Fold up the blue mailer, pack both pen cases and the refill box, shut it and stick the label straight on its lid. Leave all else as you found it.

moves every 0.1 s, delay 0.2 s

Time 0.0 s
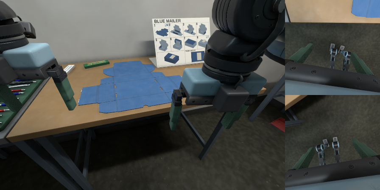C537 R530559294500600500600500504110e605518280 L443550300499600500600501504110e380516262 E498537

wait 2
R500501500 L500501500
Re501497500 Le499497500
hold
Re501494499 Le499493499
Re501493499 Le498492498
Re501491499 Le498490498
Re501492499 Le498491499
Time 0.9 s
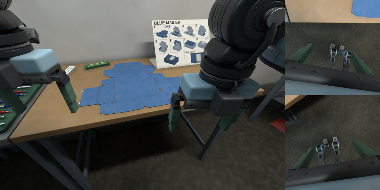C537 R530562295500600500600500504110e605520281 L443553300499600500600501504110e379518263 E498537

Re501491499 L500501501e498490499
R500501500e501490499 Le498489499
Re501489499 L500501500e498489499
R500501500e501490499 Le498489499
Re501490500 Le499489499
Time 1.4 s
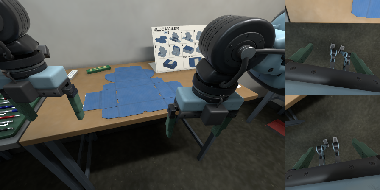C537 R530571298500600500600500504110e605524283 L443563303499600500600501504110e378521265 E498537

Re501489499 Le499488499
Re500489499 Le499488499
Re500489499 Le499488499
Re500488499 Le499487499
Re500487499 Le500486499
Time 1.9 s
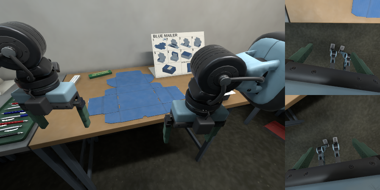C537 R530583301500600500600500504110e606529286 L443574306499600500600501504110e378526267 E498537

Re499486499 L500500500e500485498
R500500500e499488499 Le500487498
Re499492499 L500499500e500491499
R500499500 Le500493499
Re499494499 L500499500e501493499
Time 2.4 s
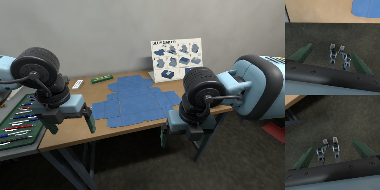C537 R529595304500600500600500504110e605534289 L443586310499600500600501504110e377530270 E498537

R500499500e499495499 Le500495499
hold
R500499500
hold
hold
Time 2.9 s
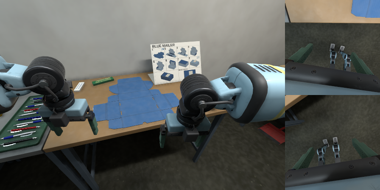C537 R529599307500600500600500505110e605537291 L443591312499600500600501504110e378533272 E498537

hold
hold
B503498502
B511494506
B523489511
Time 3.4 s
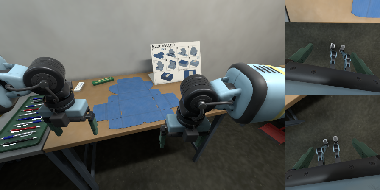C537 R529600307500600500600500505110e605537290 L443591312499600500600501504110e378533272 E498537

B534483516
B543479521
B550476525
B554474527
B556473528
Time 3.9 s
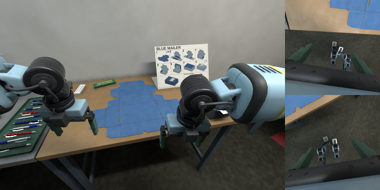C537 R529600307500600500600500505110e604537287 L442591312499600500600501504110e377533271 E498537

B555473527
B552475526
B547477524
B540480520
B531485515
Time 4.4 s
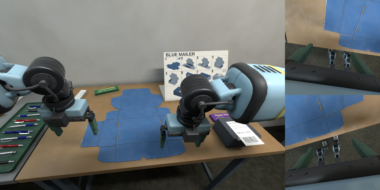C538 R529600306500600500600500505110e604537286 L442591312499600500600501504110e377533270 E498537

B520490510
B509496505
hold
hold
hold
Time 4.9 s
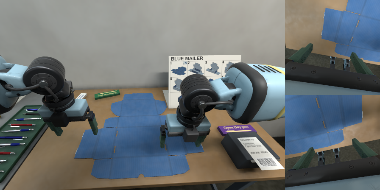C538 R529600306500600500600500505110e605537290 L442591312499600500600501504110e377532271 E498537

L501500501
hold
hold
hold
E500505
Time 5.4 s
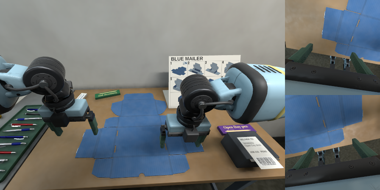C537 R529600306500600500600500505110e605537290 L442591312499600500600501504110e377533272 E498537

E502524
E504547
E505560
E504552
hold
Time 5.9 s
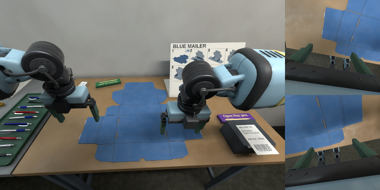C546 R530596307500600500600500503110e606534290 L444587314499600500600501503110e378529275 E499546

hold
hold
hold
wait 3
R489498482489510512491 L520501482491491486490
R478495465477521523481 L540500464481481473479
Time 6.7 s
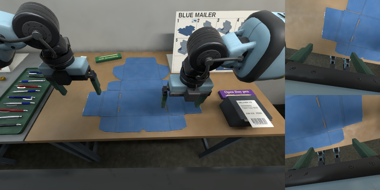C553 R531594308500600500600500503110e606532290 L444585315499600500600501502110e378527276 E499552

R475487463473525525500 L545493461477477470500
R475479469473526525491 L543484466475475471483e484517487
R475471477472527524500e522516482 L539477473473474473500e487514488
R476465485470527522490e519513483 L535470481471474475490e488515488
R478460494469527520500e516513484 L531465489470474476500e490514490
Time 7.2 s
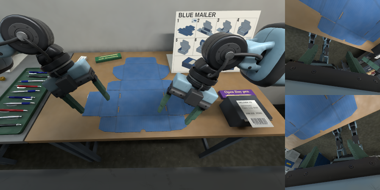C553 R521589293461588472589528463082e616541284 L462582300544587477586467539079e373535272 E499552

R482458501468527519490e515514484 L526463497469474478490e491514490
R486456509467526519500e514513485 L521462505467475480500e492512490
R489455516466526518490 L517461511466475481490
R493457524465525517500 L512463518465476482500
R497458529465524516491 L507465524464477483489
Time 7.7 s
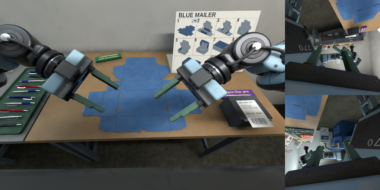C553 R510568291418544464546515413062e625548276 L479564295586543473539477589059e368542267 E499552

R502461535464523515500 L502469531463477484500
R506465540463522515489 L499473535463478485490
R510471544462521515500 L495479538463479485500e498505496
R513477546462520515490 L492484540462480485489e497504496
R516484547462519515500 L489491541462481486500
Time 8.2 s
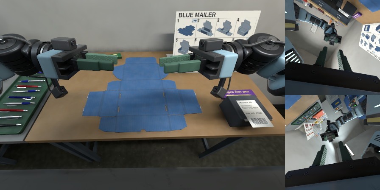C553 R509546307400501491507458409032e629552270 L482546309600503500499537593028e365547263 E499552

R518490547461519515490 L487496542462481486491
R519495546461518515500 L485501542462482486500
R520501545461516515488 L483508541461482486495
R521506543462515516500 L483515539461482486500
R521511539462515517500 L483521537462482487500
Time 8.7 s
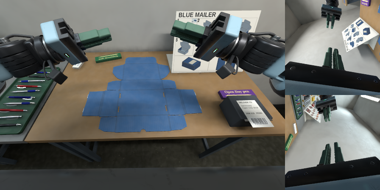C553 R518538333407484534502408461012e630555268 L476541332591491539491591540005e365549263 E499552

R519523536460515514500 L483526534462482487500
R516534532459514510500e498490505 L483530530461482488500
R514539527459514509500e496490507 L483534526461481488500
R513541522459515509500e495491508 L484536522462480489500
R512542516460516509500 L484539517462480490500
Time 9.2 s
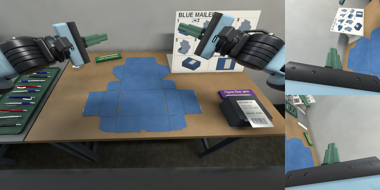C553 R528548354425502566526409532000e629554269 L466554351572512569516593468000e367551265 E499552

R511542512460516509500 L485540513462479490500
R512543508460518507500 L485541509463477492500
R513543504460520504500 L486540504463476494500
R513542500461521501500e484492518 L486538500464475495500
R513539497462523498500e481490520 L486535497465473497500
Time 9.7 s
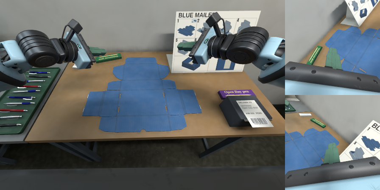C553 R535572363443545568555460573000e625552275 L457576360549552570554546429000e372552272 E499552

R513535495464525496500e477491523 L486532493465472500500
R512532493465527494500 L488528491466471502500
R511527492467528491500 L489523489468470504500e528492523
R510521491469529489500 L490518488469469506500
R509521489471528489500 L492517488472470508500
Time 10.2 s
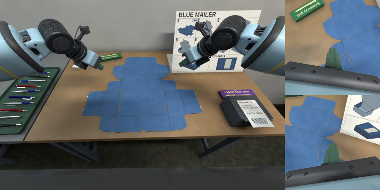C553 R542592361472588539586505551000e614547286 L450594358522589540589499454000e382551283 E499552

R507525489475525489500 L494522488476473508500
R504534494486515493500 L497532493486484505500
R501540498496505497500 L499541498495495502500
R500528499 L500528499499499501500
hold
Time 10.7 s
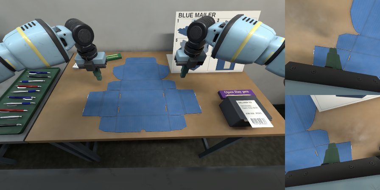C553 R546607356499600500600501505000e597549297 L446607352501600501600499503000e397552292 E499552

R500500500
R501500500500500500500 L500500500
hold
R500502501 L500502501
R501514500e500503500 L500514503e503503502
